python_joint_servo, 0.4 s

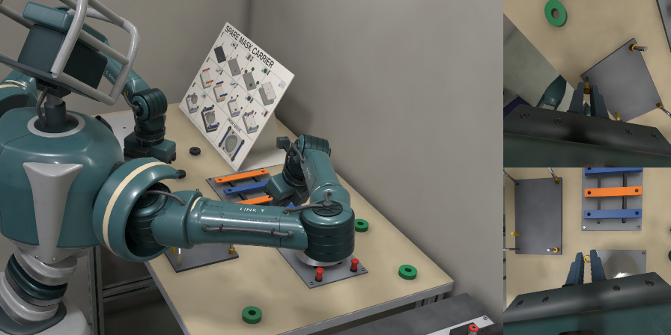R joints 110 67 -110 114 -69 65 -38, 427 -224 111, 10 41 -91, 98 -19 2, 13. L joints 115 26 -110 126 -76 71 -70, 316 65 91, 0 0 -100, 30 -96 0, 13. Torso joints 352. Base. Camera -671 -1014 1002, 68 54 -50, 65 -76 6
right.servo_j([1.926, 1.172, -1.919, 1.985, -1.204, 1.134, -0.663])
right.gripper.move(0.013)
left.servo_j([2.006, 0.460, -1.915, 2.193, -1.320, 1.242, -1.220])
left.gripper.move(0.013)
torso.move(0.352)
base.move(0.000, 0.000, 0.000)

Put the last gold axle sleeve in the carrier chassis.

right.servo_j([1.897, 1.051, -1.843, 2.073, -1.016, 1.329, -1.217])
right.gripper.move(0.000)
left.servo_j([2.005, 0.460, -1.916, 2.193, -1.321, 1.241, -1.220])
left.gripper.move(0.000)
